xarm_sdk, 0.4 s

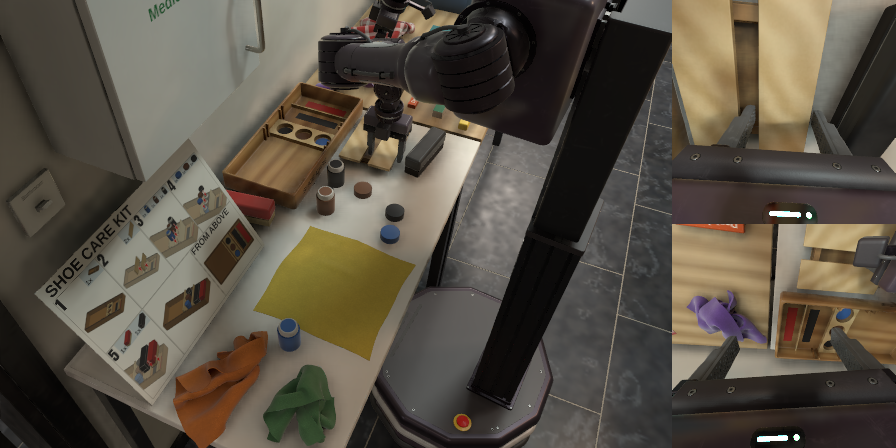R 464 -280 973, 25 7 -97, -29 96 0, 110. L 349 -129 785, -1 0 -100, -99 -11 1, 67. Base. Camera -113 927 1781, 34 -58 -74, -87 -50 0
right.set_servo_cartesian([463.5, -279.9, 972.8, -180.0, 15.0, -163.2])
right.set_gripper_position(850)
left.set_servo_cartesian([349.0, -129.5, 785.0, 179.7, -0.1, -83.8])
left.set_gripper_position(518)
base.move(0.0, 0.0, 0.0)

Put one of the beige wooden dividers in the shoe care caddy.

right.set_servo_cartesian([463.4, -279.7, 972.9, -180.0, 15.0, -163.2])
left.set_servo_cartesian([348.6, -129.3, 785.4, 179.9, 0.1, -83.4])
left.set_gripper_position(479)
base.move(-0.3, 0.2, 0.0)
